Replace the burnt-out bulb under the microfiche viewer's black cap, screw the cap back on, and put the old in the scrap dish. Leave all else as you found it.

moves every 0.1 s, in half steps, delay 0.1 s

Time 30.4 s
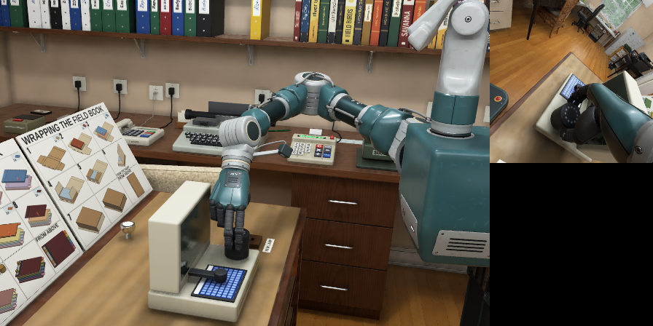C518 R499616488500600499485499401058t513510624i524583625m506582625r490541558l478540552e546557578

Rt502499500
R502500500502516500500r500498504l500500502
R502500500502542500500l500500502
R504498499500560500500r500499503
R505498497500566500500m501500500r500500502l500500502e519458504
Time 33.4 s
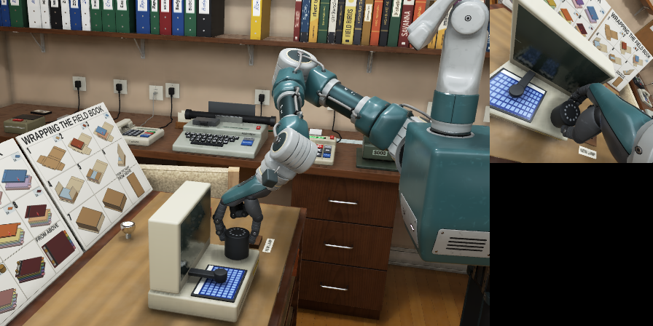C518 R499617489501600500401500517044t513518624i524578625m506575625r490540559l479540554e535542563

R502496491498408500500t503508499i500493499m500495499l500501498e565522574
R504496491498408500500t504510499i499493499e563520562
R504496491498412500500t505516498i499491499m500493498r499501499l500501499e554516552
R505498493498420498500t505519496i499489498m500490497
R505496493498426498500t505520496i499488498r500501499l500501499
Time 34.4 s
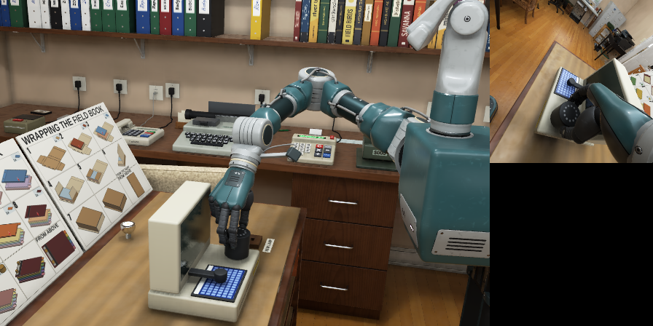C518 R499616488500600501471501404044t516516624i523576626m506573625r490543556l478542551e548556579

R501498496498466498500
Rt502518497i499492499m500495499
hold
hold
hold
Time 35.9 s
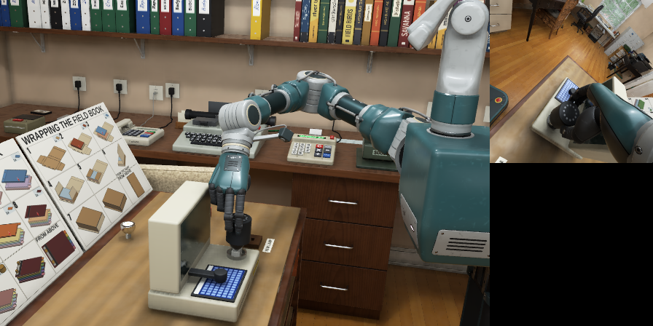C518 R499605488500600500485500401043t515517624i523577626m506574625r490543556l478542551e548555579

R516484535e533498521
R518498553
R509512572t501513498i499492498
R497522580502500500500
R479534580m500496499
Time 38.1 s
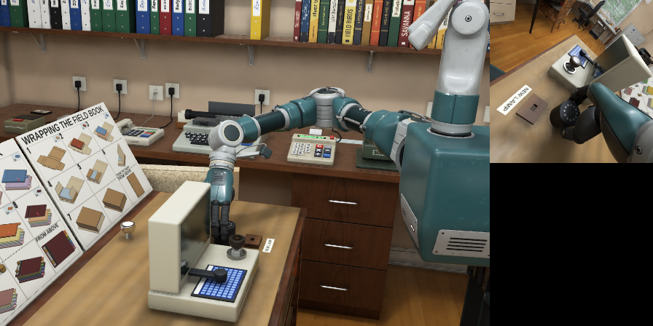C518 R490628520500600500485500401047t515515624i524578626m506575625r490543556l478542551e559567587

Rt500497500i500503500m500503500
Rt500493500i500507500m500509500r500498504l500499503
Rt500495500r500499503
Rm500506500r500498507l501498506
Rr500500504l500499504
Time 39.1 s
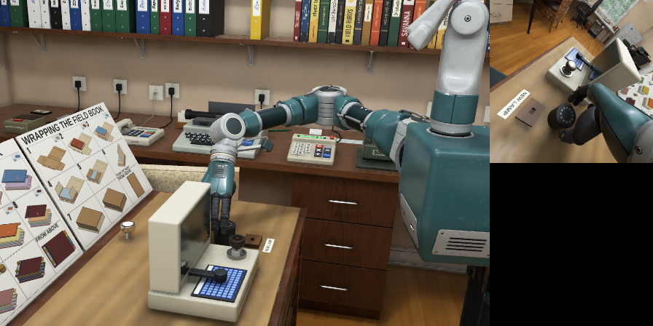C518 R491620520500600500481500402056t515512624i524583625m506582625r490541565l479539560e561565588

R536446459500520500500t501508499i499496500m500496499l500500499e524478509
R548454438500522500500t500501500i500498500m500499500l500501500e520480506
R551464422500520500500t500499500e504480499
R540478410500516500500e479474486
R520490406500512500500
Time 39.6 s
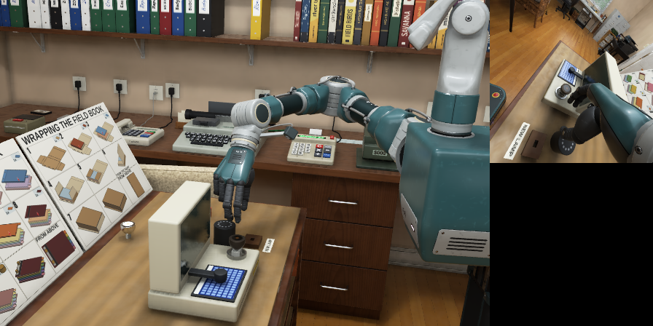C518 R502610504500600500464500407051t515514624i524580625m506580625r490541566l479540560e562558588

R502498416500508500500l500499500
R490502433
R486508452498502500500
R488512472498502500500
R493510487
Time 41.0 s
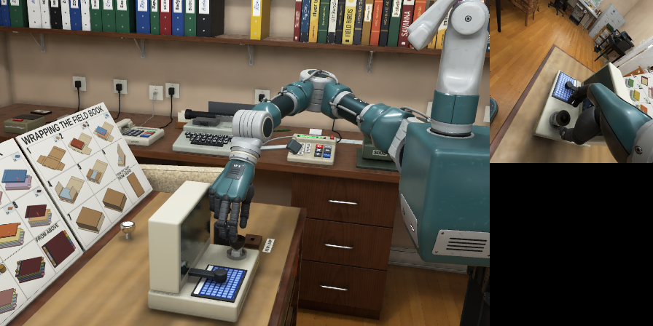C518 R499612488500600500460500408051t515514624i524580625m506580625r490540566l478539560e549555580

R500522502
R500518500t500503500i500497500m500498500
R502516498t500508500i500492500m500492500
R503512497t500512500i500488500m500488500
R503506497t500511500i500488500m500488500
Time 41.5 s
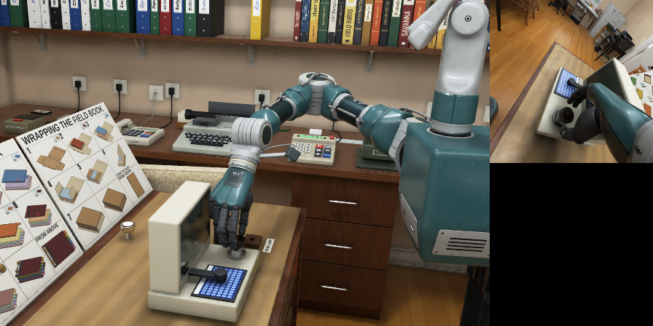C518 R499617488500600500460500408041t515519624i524575625m506575625r490540566l478539560e549557580

Ri500496500m500497500
Rt501509498i499498499m500498499r500500499l501501499
Rt503524492i498490497m499491496r500500497l501501497
Rt504537484i497482494m499484492
Rt504536484m499484493r500500497l501500497
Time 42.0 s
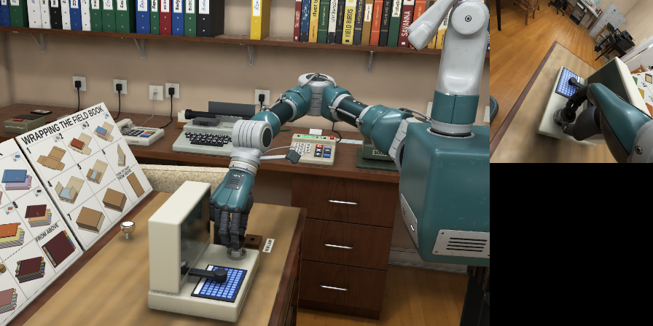C518 R499618488500600500460500408027t515526624i524569625m506567624r490541564l479540558e549558580

Rt504538483i498478493m500482493r500500497
Ri498478493l500500498
R499494496r500500497l500500498
R501490496t504537484i496480493m499483493l500500498e502492500
R501486496t504534486i497482494m499485494r500501497l500501498e502488498
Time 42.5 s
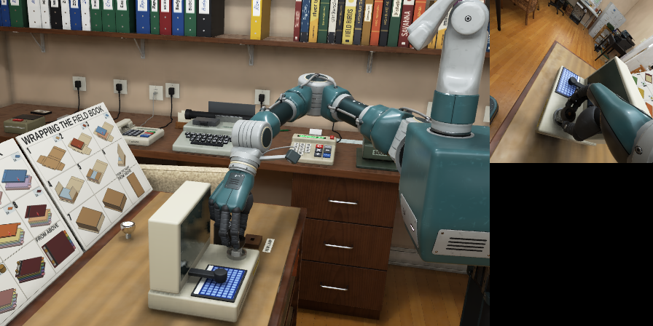C518 R499618488501600500460500408026t515526624i525568625m507566624r490540560l479540554e549557580

R501480496t503532488i497483495m499486495l500501498
R502480498t503530489i498484495m499487495r500501498l500501498
R502480498t503528490i497485495m499488495
R502486498t503526491i497486496r499501499l500501499
hold
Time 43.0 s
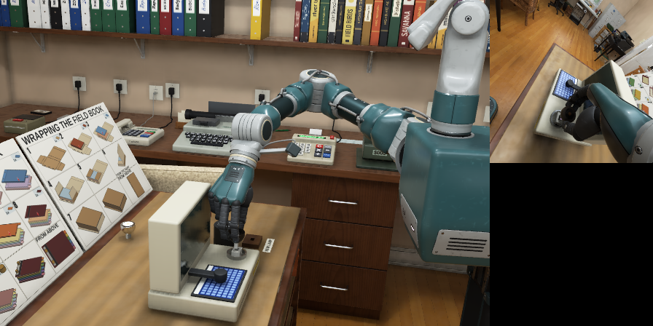C518 R499613488500600500460500408026t515526624i524568625m506567625r490541557l478541551e549555580

Rr499501499
Rt503528490i498484495r500501499
R504500499t503530489i498483495m500487495
R506496507500506500500
R510492518500514500500
R516494546500518500500
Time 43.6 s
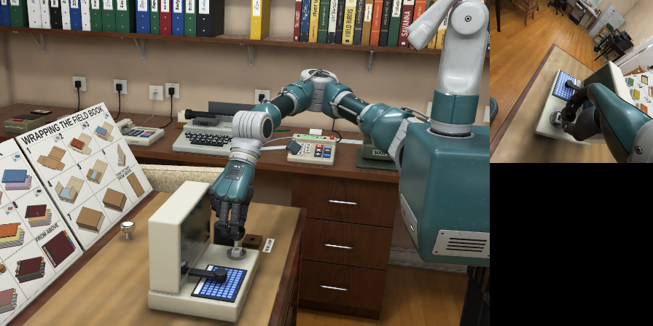C518 R499612490500600500457500410026t515526624i523568625m505566625r490543556l478542551e552555582

R520500571500520502500
R518502590500518500500
R509502600500516500500
R494502604500514500500e582524531
R483502602502514500500e566518521
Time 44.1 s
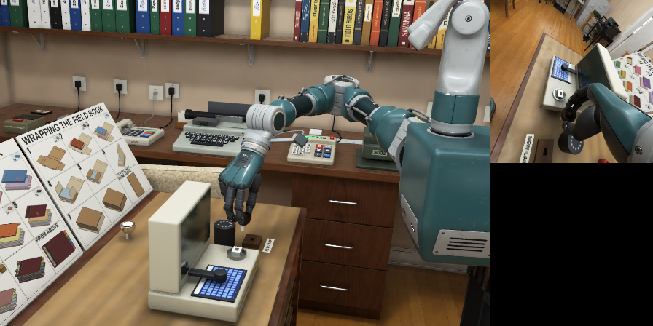C518 R502612512499600499443499418026t514526624i523568625m505566625r490543556l478542551e574561592

R475512600502512500500e550518514
R470524597500512500500
R474538586500512500500
R481548572502512502500
R490550549502512502500
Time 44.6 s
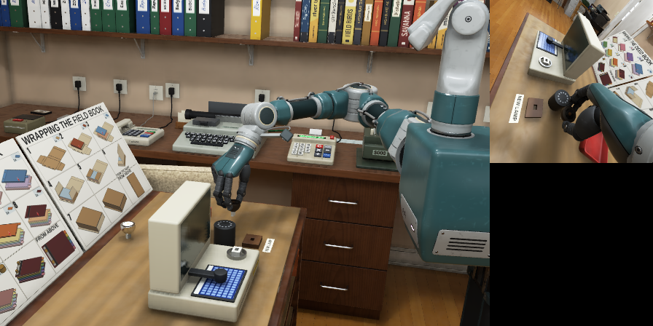C518 R495619537499600498434498425026t514526624i523568625m505566625r490543556l478542551e583566594

R496542528502510500500
R500530510500506500500
R500522502
R502516500
R502510498
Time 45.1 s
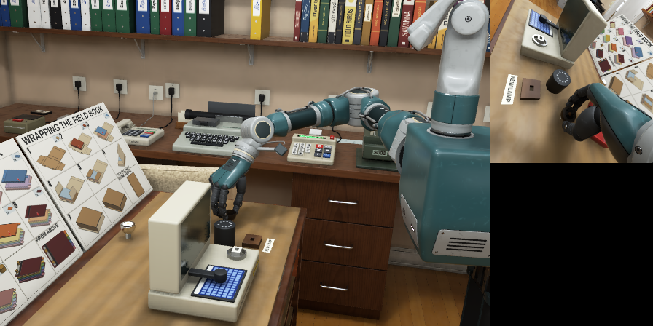C518 R494628543499600498429498429026t514526624i523568625m505566625r490543556l478542551e584568595

hold
hold
Rt501515496i499491498m500493498
Rt501500500i500499500m500499500
Rt500499500i500501500m500501500
R503504497t500499500i500502500m500502500
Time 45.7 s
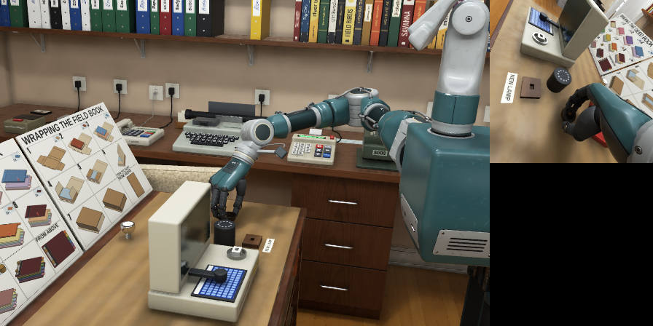C518 R494629543499600499429498429029t514524624i524569625m505567625r490543556l478542551e584568595

Rt500499500i500502500m500502500
Rt500498500i500503500m500503500
Rt500491500i500508500m500508500r500500503l501498502
Rt500490500i500510500m500511500r500499504l501497503
Ri500507500m501508500r500498507l500499504
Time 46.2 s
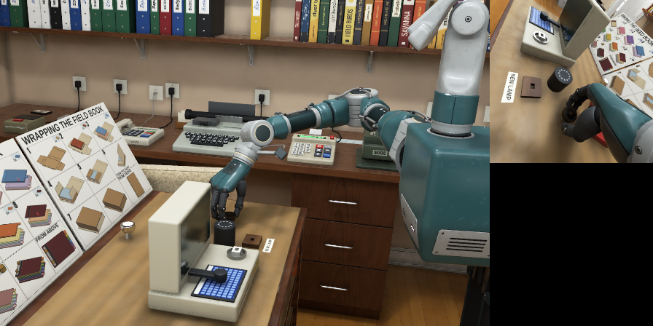C518 R494629543499600499430498429046t514516624i524578626m505576625r490542558l479540553e584568595

Rt501497500l500499503
Rr500500503
Rr500500502l500500502
R502490498500502500500r500500502l501500502
R502474498500506500500r500500502
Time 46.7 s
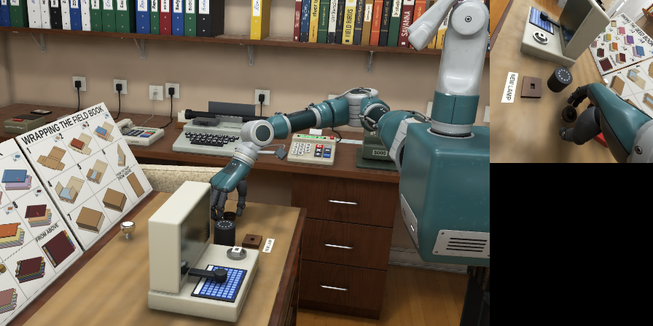C518 R494629543499600498429498429052t515513624i524581626m506580625r490541564l478539557e584568595

R495464495501510504500r500500502l501500502
R481462490502514508500
R464470485503518514500
R453478482503520524500l500500501
R444484477504520530500e483490498
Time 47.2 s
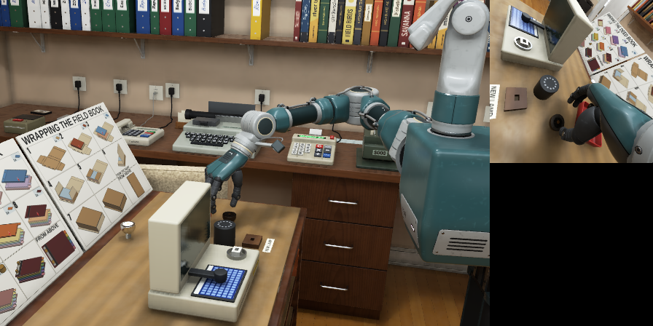C518 R486621541489599501420491440052t515513624i524581626m506580625r490541566l479539559e583567594

R440486476503518532500e468488493
R433486474501518533500
R428492471500520529500
R420498470496524521500
R412508472492528512500
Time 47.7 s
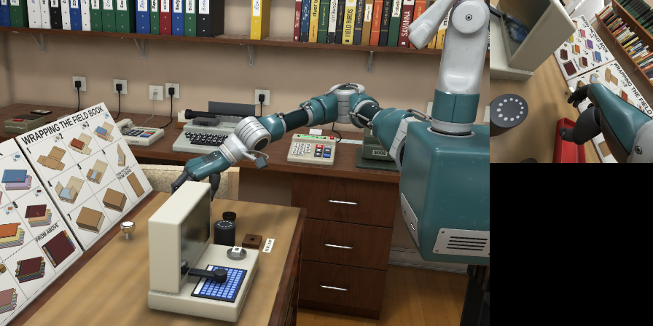C518 R466618535465593506415471456052t515513624i524581626m506580625r490541566l479539560e570566591

R411512474490530500500
R413510474489526488500e406490453
R419506477491522477500e409478446
R426502479492518473500
R432502480493518469500
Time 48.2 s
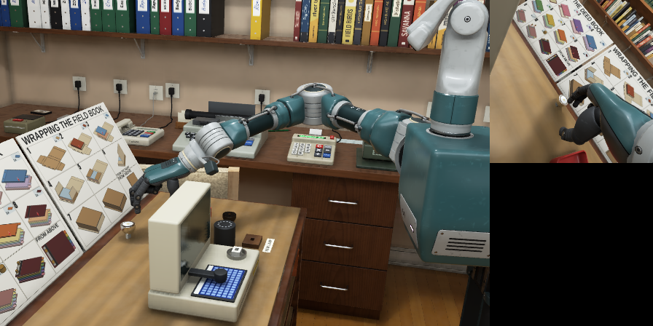C518 R444621529479598504404480478052t515513624i524581626m506580625r490541566l479539560e545563579

R439502483493518469500
R453502483494516475500
R471504488496516482500
R484502493498514492500
R495500495
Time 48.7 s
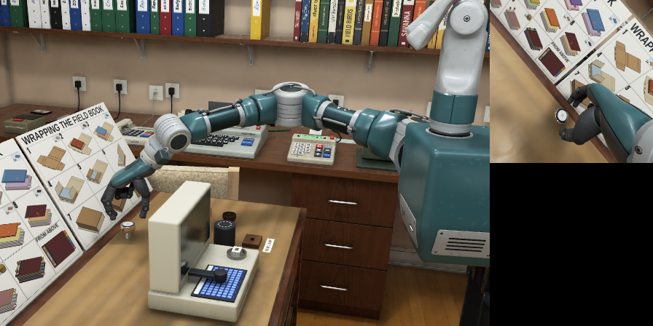C518 R433622525500600500400500493052t515513624i524581626m506580625r490541566l479539560e531562566

hold
R502500498502500500500
hold
hold
hold
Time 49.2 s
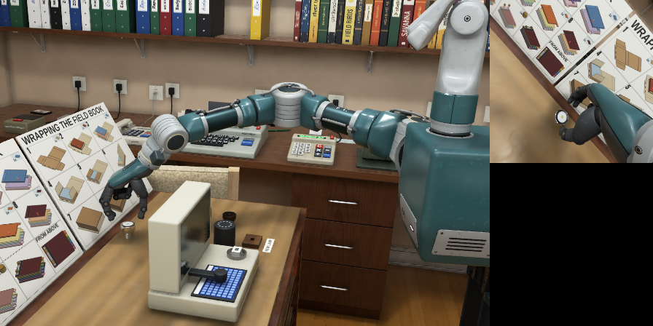C518 R433622525500600500400500494052t515513624i524581626m506580625r490541566l479539560e531562565

hold
hold
hold
R502496498
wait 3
R507512494
R509524492t500503500i500497500m500497500e498508498
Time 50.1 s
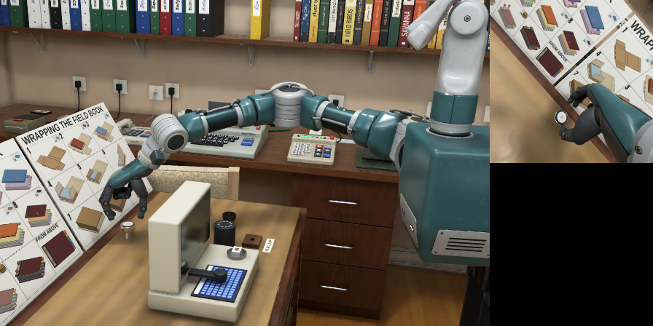C518 R433622525500600500400500494052t515513624i524581626m506580625r490541566l479539560e531562565

R507526494t500509500i500492500m500492500e498510498
R503520497t500512500i500488500m500488500e498510498
R503512497t500511500i500488500m500488500e498508498
Rt500508500i500494500m500495500e500500498
Rt500499500i500499500m500500499
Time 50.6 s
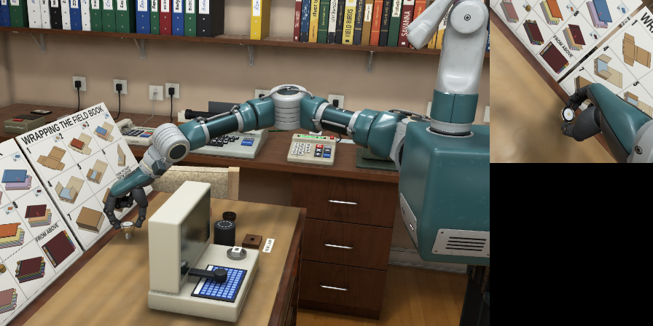C518 R434628525500600500400500494030t515524625i524569626m506567625r490541566l479539560e531563565

Rt501514496i499492497m500494497r500500498l500500499
Rt503529490i498485495m499487495r500500497l501500497
Rt505538484i497480493m499482493
Rt505537484i497480493r500500497l501501497
Rt505538483i497478492m499481492r500500497
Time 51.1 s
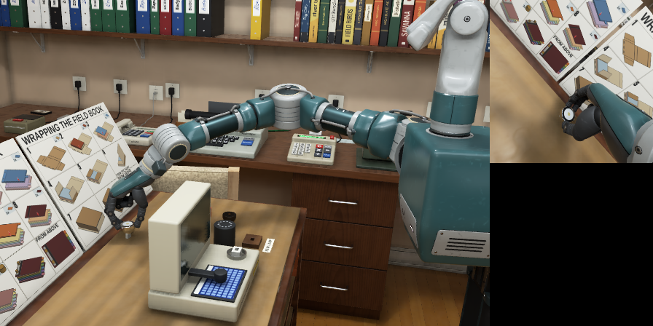C518 R434628525500600500400500494026t515526624i524568625m506566624r490541563l479539557e531563565

R502494498t504537484i497478493m499482493r500500497l500500498
R502488498t504534486i497479494m500484494r500500497l500500498
R502476498t503530489i498482495m501486495l500500498
R503470497t502526491i499484495m501488495r500501497l500501498
R503476497t502521493i499487496m500490496l500501498
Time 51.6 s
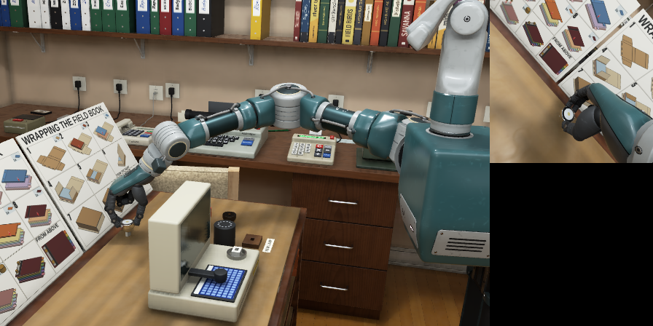C518 R434624525500600500400500494026t515526624i524568626m506566625r490541559l479540553e531561565

Rt501517495i498489497m500492497r500501498
Rt501515496i498490497m500493497r499501498l500501499
Rt501517496l500501499
R503498497t502523494i498487497m500491497r500501499
R512490497t503527491i498486496m499489496
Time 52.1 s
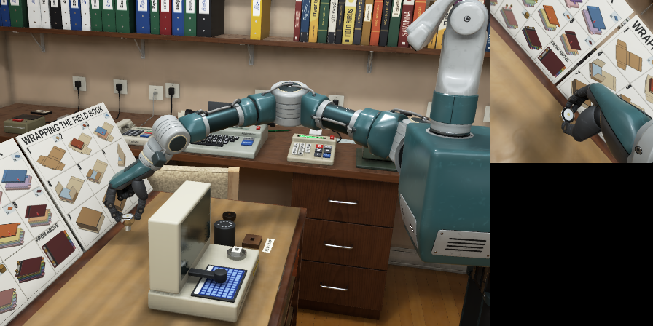C518 R434623525500600500400500494027t515524624i524567625m506565625r490542556l478542551e531561565

R526478498500498500500t503529490i498485495m499488495
R553468499t503527491
R579464497498498500500t503526492i498485496m500489496
R597466493498496500500e560480552
R605472492500494500500t502525492i497486496m500490496e564482550
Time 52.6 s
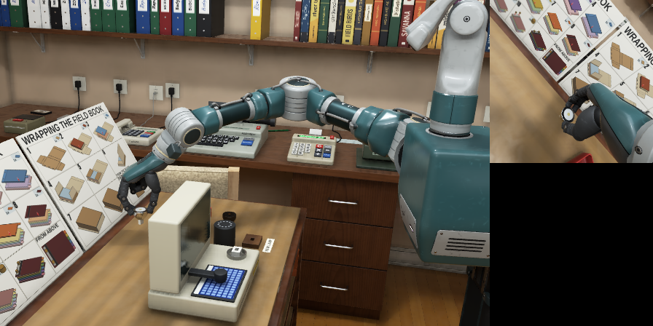C518 R447616524500600500400500493026t515525624i525567626m506565625r490543556l478542551e542557575

R606478489500494500500t502523493i497487496e563492546
R607484485500494498500t502522493m500491496e562500542
R606486481500494498500t502521494i499488497m500492497e561502538
R608492477500494498500e558504532
R606494469500492498500e553506529
